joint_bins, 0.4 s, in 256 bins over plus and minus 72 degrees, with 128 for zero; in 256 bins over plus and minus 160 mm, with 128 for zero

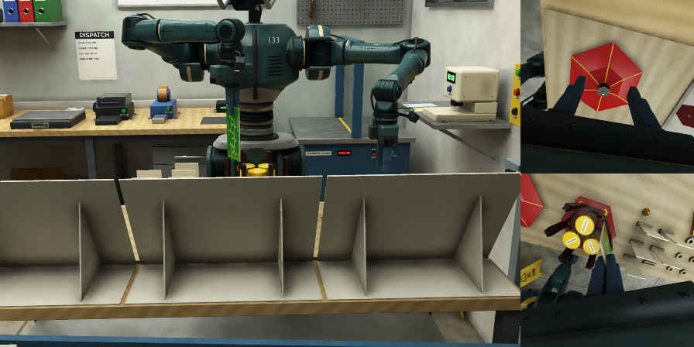R joints 107 23 -96 91 -74 90 37, 467 -64 336, 0 0 -100, 50 -86 0, 2. L joints 94 65 -108 99 -91 75 -57, 450 358 171, 0 0 -100, 100 -1 0, 62. Torso joints 499. Base. Camera 2002 -12 597, -96 1 -28, 2 100 -1

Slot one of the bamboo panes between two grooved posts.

127 128 127 129 127 127 128 1 128 128 128 128 128 128 128 145 128 128 128 128
